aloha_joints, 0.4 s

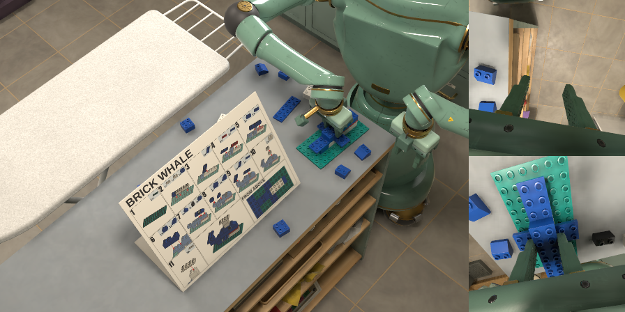R joints 118 19 -101 104 140 -95 127, 435 -25 895, -18 5 -98, -29 -96 1, 30. L joints 94 46 -68 124 143 -135 -69, 435 185 916, 0 0 -100, 28 96 0, 48. Torso joints 199. Base. Camera 1298 338 2179, -42 -36 -83, -54 84 -8
[1.648, 0.804, -1.185, 2.171, 2.488, -2.355, -1.203, 0.44, 2.065, 0.325, -1.762, 1.813, 2.445, -1.657, 2.212, 0.28, 0.199, 0.000, 0.000, 0.000]

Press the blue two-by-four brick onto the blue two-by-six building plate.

[1.651, 0.804, -1.185, 2.171, 2.491, -2.356, -1.201, 0.44, 2.069, 0.328, -1.763, 1.820, 2.446, -1.655, 2.214, 0.44, 0.198, 0.000, 0.000, 0.000]
